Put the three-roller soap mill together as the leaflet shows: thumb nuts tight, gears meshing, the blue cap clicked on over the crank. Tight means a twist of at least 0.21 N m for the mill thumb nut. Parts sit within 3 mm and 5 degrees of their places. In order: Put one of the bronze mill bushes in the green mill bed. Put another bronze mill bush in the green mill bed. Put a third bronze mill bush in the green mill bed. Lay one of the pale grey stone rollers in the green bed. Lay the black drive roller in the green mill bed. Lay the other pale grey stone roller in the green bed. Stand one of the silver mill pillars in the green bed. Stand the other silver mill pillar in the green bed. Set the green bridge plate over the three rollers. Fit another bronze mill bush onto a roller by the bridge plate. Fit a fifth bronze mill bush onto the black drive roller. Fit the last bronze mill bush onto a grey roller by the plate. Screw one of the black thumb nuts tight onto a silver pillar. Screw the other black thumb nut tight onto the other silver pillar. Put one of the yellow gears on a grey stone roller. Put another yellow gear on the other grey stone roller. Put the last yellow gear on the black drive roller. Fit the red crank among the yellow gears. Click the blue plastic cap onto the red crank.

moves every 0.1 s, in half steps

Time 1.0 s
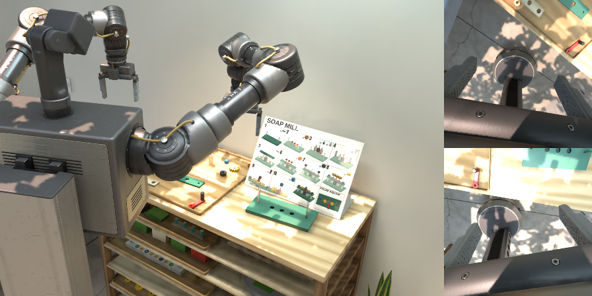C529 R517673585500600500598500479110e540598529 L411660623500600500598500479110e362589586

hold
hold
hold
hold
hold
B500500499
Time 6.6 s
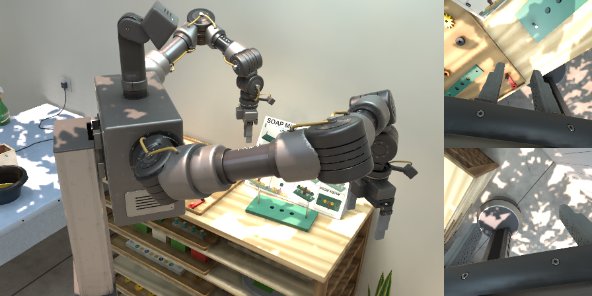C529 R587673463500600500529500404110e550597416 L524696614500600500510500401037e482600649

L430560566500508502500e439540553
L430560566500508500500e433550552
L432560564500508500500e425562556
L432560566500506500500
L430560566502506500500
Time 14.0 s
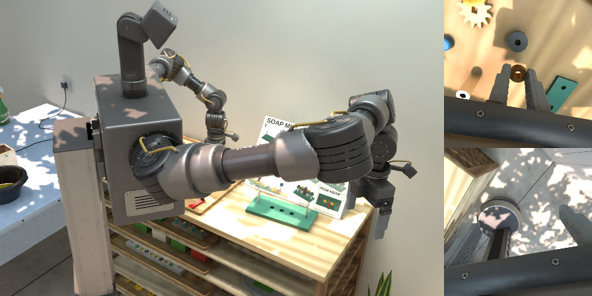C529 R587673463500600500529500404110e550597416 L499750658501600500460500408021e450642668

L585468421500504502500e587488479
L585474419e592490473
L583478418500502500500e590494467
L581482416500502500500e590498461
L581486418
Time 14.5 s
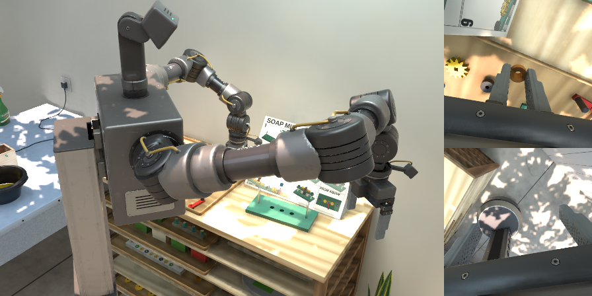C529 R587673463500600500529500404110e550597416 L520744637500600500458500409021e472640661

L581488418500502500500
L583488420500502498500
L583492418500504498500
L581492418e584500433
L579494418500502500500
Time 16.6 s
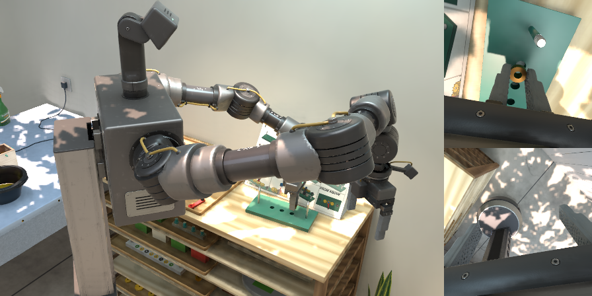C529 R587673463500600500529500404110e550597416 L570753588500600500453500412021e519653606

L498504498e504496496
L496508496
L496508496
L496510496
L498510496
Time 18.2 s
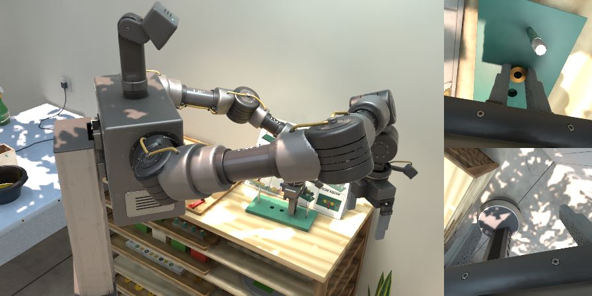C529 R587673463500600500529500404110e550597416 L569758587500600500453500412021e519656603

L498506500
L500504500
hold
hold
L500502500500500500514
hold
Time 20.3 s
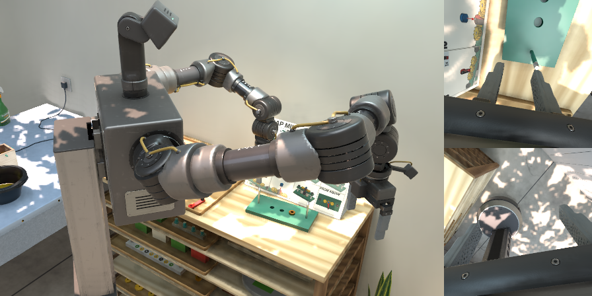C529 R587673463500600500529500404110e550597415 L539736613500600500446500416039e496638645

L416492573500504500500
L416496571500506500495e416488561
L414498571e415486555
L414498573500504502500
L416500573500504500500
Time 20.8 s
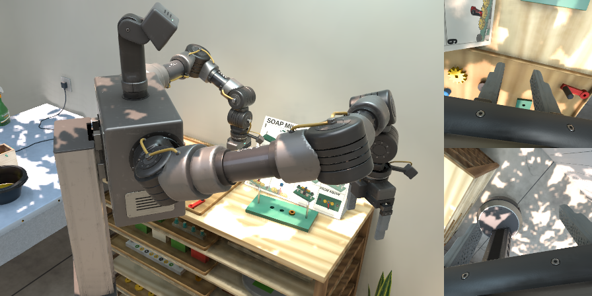C529 R587673463500600500529500404110e550598416 L517735631500600500443500418037e473635661

L416504573500504500500
L414506573500504500500
L412506573500504502500
L412506571500504502500
L414506571500504500500e403498515
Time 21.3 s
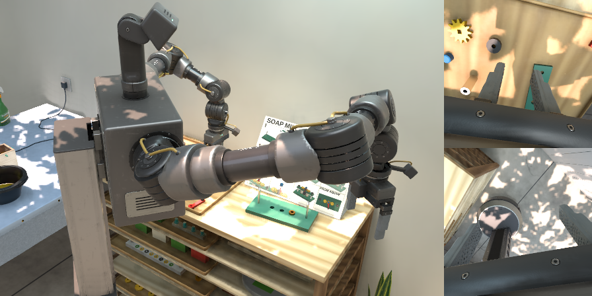C529 R587673463500600500529500404110e550598416 L495736650500600500440500420037e446636669

L414508571500506500500
L414510571
L412512569502504500500
L410514567502504500500
L410518567500504500500
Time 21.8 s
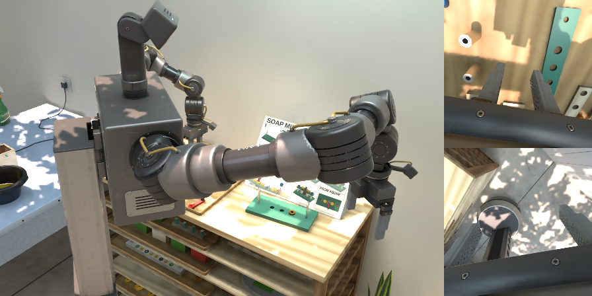C529 R587673463500600500529500404110e550597415 L473739669500600500437500423037e421636670

L412520569500504500500
L416520571500506500500
L420520570
L424524568502504500500
L430528562502506500500
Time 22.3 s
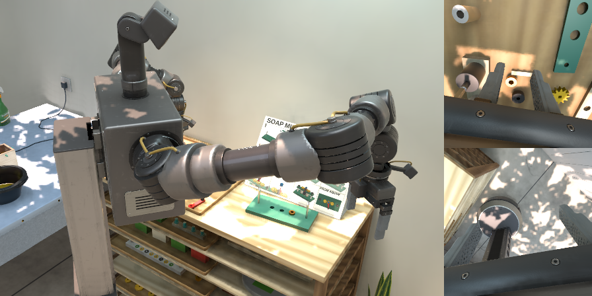C529 R587673463500600500529500404110e550597415 L451745686500600500433500425037e407637667

L443532549502506500500
L460532534500504500500
L479528519
L494520508
L500510500
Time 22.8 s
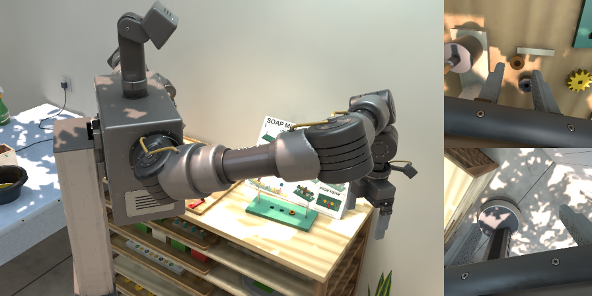C529 R587673463500600500529500404110e550597415 L442752694500600499431500428037e408638667

L500502498502500500500
hold
hold
L500500500
L500504500
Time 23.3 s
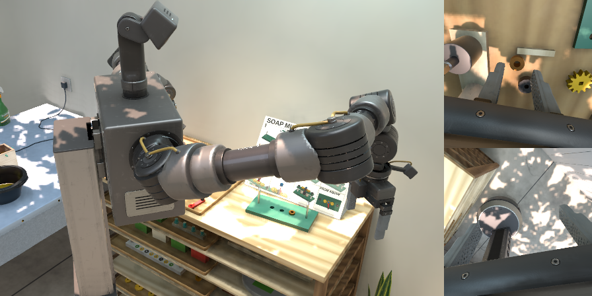C529 R587673463500600500529500404110e550597416 L442752694500600500431500428037e408638667

L500512500
L500518500
L502522500
L502524500
L500524500
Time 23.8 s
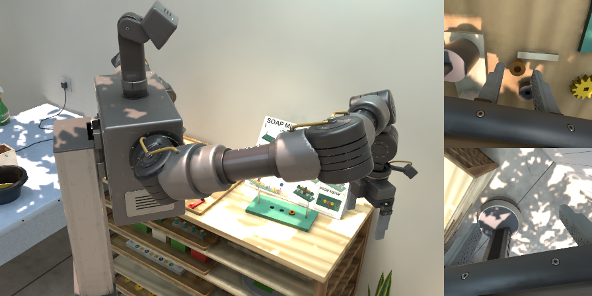C529 R587673463500600500529500404110e550597416 L442757694500600500431500428037e412639668

L500518500
L500514500
L500508500
hold
hold
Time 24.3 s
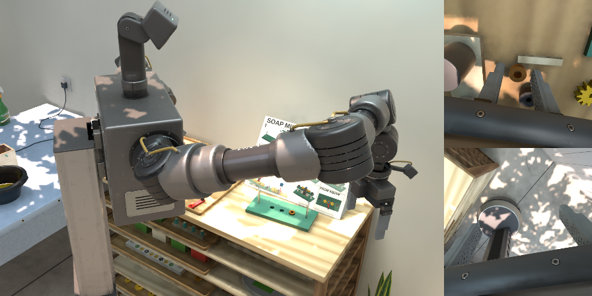C529 R587673463500600500529500404110e550597416 L442760694500600500431500428037e414641669

L500498500500500500475
hold
L500500500
hold
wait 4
L500488498
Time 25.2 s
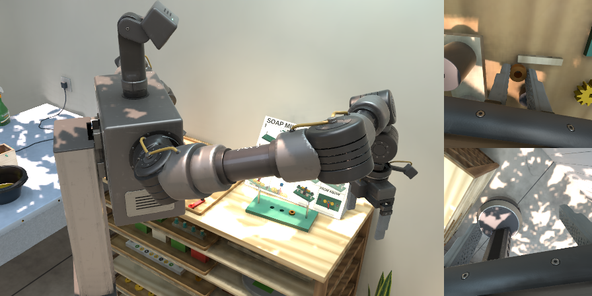C529 R587673463500600500529500404110e550597416 L442760694500600500431500428023e414641669

L502474498
L510454495
L525444487500498500500
L556448473500496500500
L585462457498494500500
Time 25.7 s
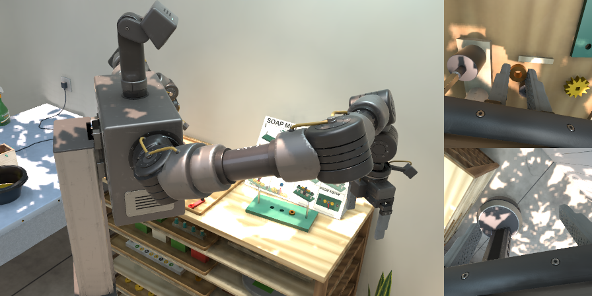C529 R587673463500600500529500404110e550597416 L448749692501600501432501426023e409638668

L601474448498494502500
L605478444500494502500
L603484444500494500500
L601486442
L598488437500496500500
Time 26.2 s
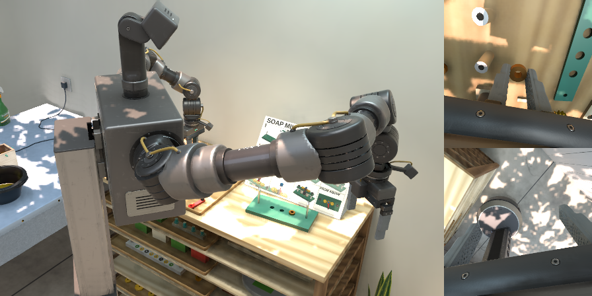C529 R587673463500600500529500404110e550597416 L474744678500600500436500423023e425639670

L598488433500496500500
L596492429500494500500
L600492425
L598492425498496500500
L596490425498496500500
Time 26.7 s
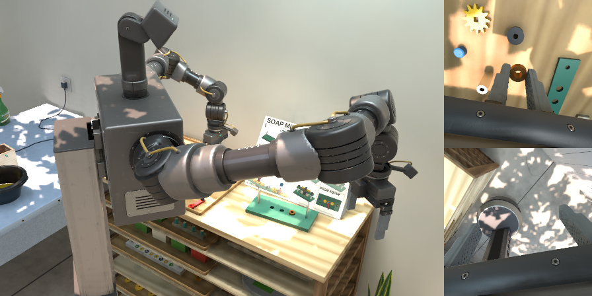C529 R587673463500600500529500404110e550597416 L499742659500600500439500421023e448641669

L590494425500494500500
L588496423
L587498421500496500500
L587496421500496500500
L585498419500494500500
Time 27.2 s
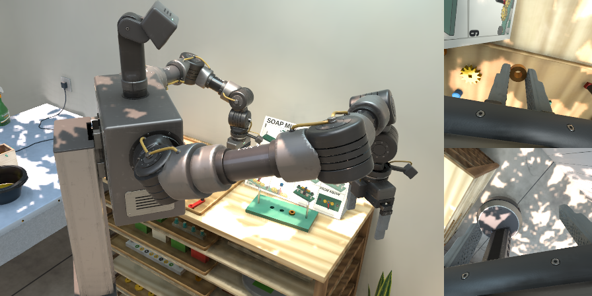C529 R587673463500600500529500404110e550597416 L522741640500600500443500418023e472644660

L585500417500494498500
L581502414500496498500e589508441
L577502412500496500500e588502435
L575502410500496500500
L571504410500494500500
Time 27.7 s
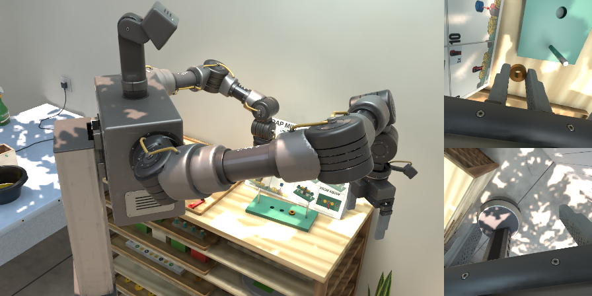C529 R587673463500600500529500404110e550598416 L542741618500600500446500416023e495646645

L569508408500494498500
L565512410500494498500
L559520415500494500500
L550532427500494500500
L533542452
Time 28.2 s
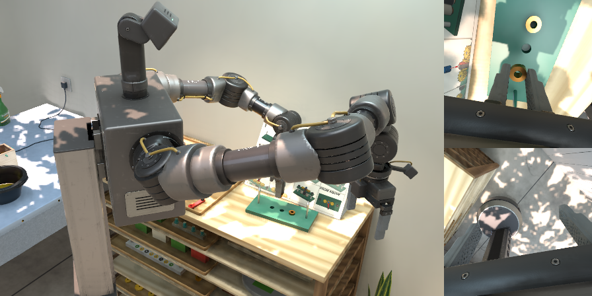C529 R587673463500600500529500404110e550597416 L559746595499600500451500413023e511652623

L515546481
L504534496
L498520502
L498508500
hold
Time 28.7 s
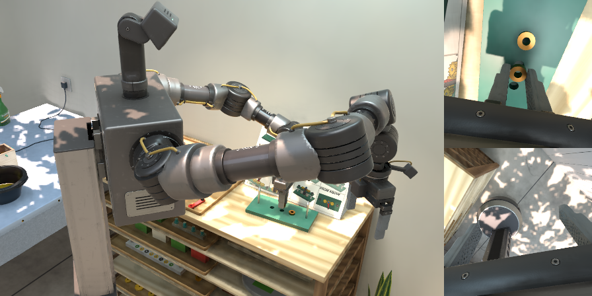C529 R587673463500600500529500404110e550597416 L560754593500600500451500413023e513657618

hold
hold
hold
hold
L498504500
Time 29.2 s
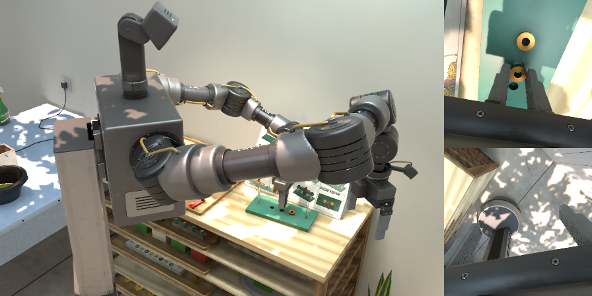C529 R587673463500600500529500404110e550597416 L560754592500600500451500413023e513657618

L500508500
L500510498
L500510498
L498512498
L498510500
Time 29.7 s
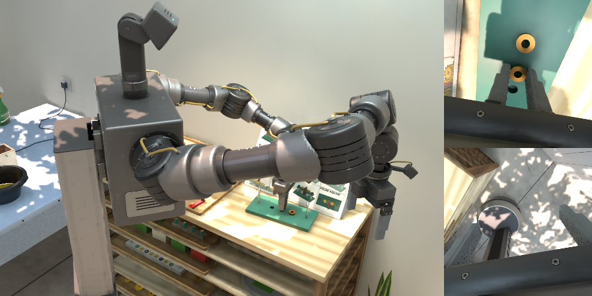C529 R587673463500600500529500404110e550597416 L560756592500600500451500413023e513658617

L500506502
L500504502
L500504500
hold
L498506500
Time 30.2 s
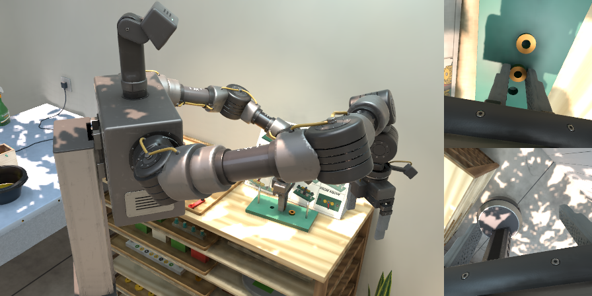C529 R587673463500600500529500404110e550597416 L560757592500600500451500413023e513659617

L498508500
L500500500
hold
hold
hold
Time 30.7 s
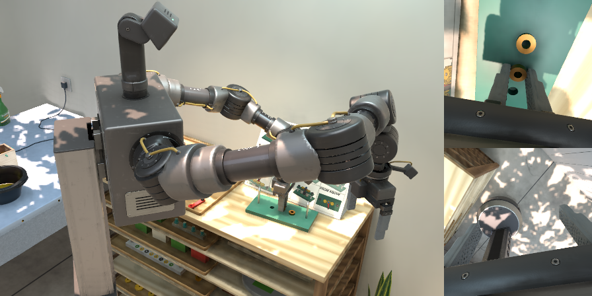C529 R587673463500600500529500404110e550598416 L560757592500600500451500413023e513659617

hold
hold
hold
L500496500
L500494500502498502500
L498496500504498508500
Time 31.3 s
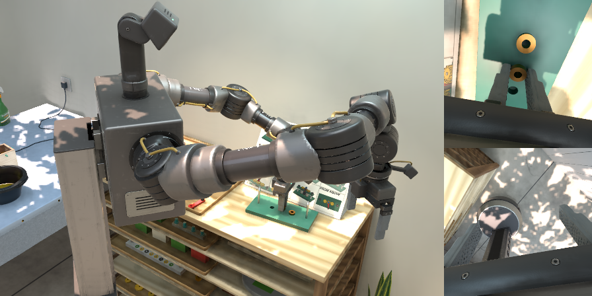C529 R587673463500600500529500404110e550597416 L560756592500600500452500412023e513659617

L498500500507500514500
L498500498509502517500
L498498498511500517500
Le518492457
L500502502
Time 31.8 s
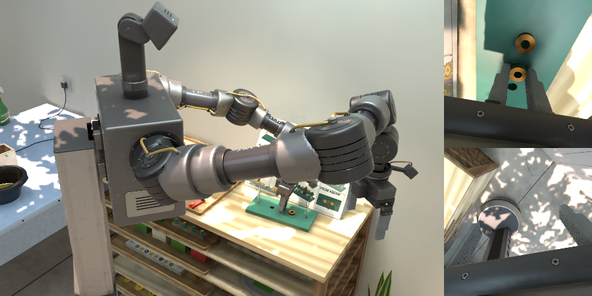C529 R587673463500600500529500404110e550597416 L560756592488599507452500412023e518658604

hold
L498504502
hold
L500504498
hold
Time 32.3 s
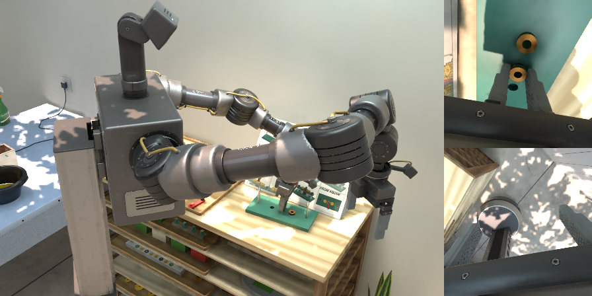C529 R587673463500600500529500404110e550597416 L560757592488599507452500412023e519658603

L500506498
L500506502
L500506502
L500504500
L500504500
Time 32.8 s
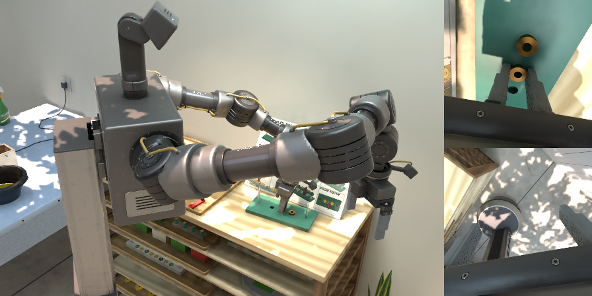C529 R587673463500600500529500404110e550597416 L560758592488599507452500412023e519659603

hold
hold
L498500500
hold
L500500500500500500515
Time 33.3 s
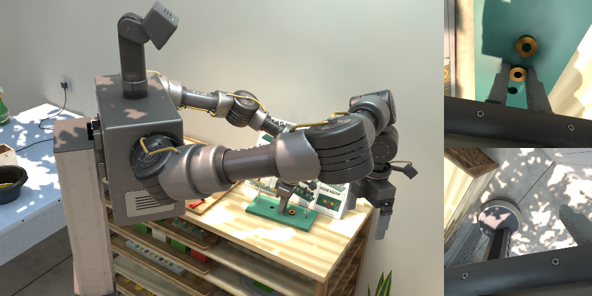C529 R587673463500600500529500404110e550597416 L560759592488599507452500412023e518659603

L500500500500500500512
hold
hold
hold
L498490502
L498474502
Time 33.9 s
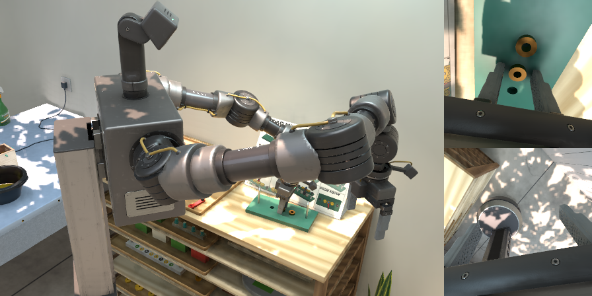C529 R587673463500600500529500404110e550597416 L560758592488599507452500412038e518659603

L493454510500500500507e500458534
L483440521e495440552
L470432538e484428571
L453430551e473428585
L442436563498502500500e459438596
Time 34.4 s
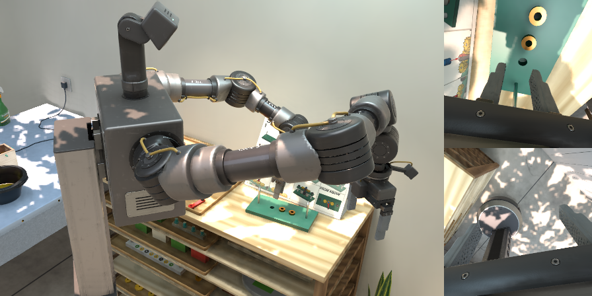C529 R587673463500600500529500404110e550597416 L554743599488599507452501412035e516644618

L436446571496502498504e442450603
L434456574494502494500
L432460576493504490500
L434466578491506485500
L437468583489506483500
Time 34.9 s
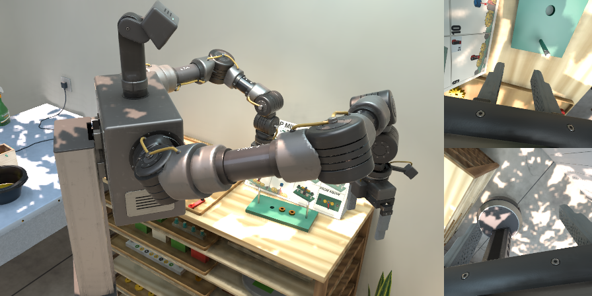C529 R587673463500600500529500404110e550597416 L538732618496600503449500414039e495634646

L439474585489506483500
L443478587489506483503e375486579
L445484591489506485500e378492563
L451488593491506485500e385492550
L460494598493504488496e402496537
